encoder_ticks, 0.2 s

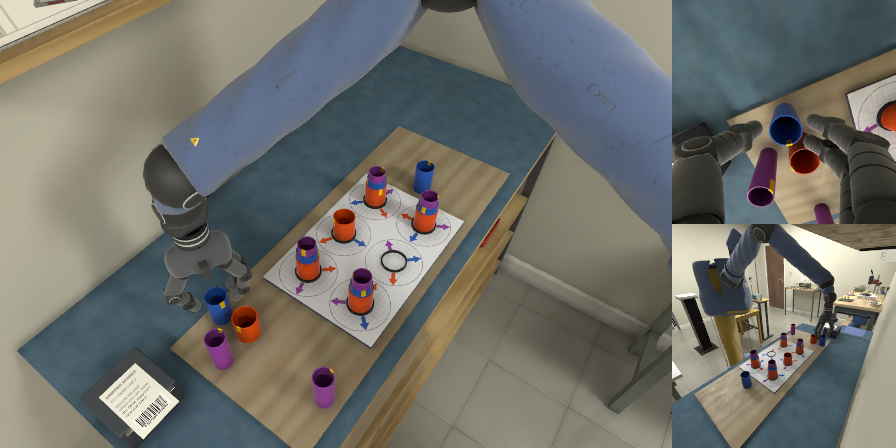R joints -47 132 13 92 -48 26 -75, 750 -642 91, 0 -1 -100, -94 -34 1, 56, tips 0 -40 177, 15 39 178, -15 38 178. Torso joints 706. Camera 583 -109 887, -9 -65 -76, -99 13 0
1516,3549,2201,3090,1498,2339,1191,56,0,-40,177,15,39,178,-15,38,178,706

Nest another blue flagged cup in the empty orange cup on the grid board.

1512,3548,2202,3090,1503,2334,1192,56,0,-39,177,15,39,178,-15,38,178,706
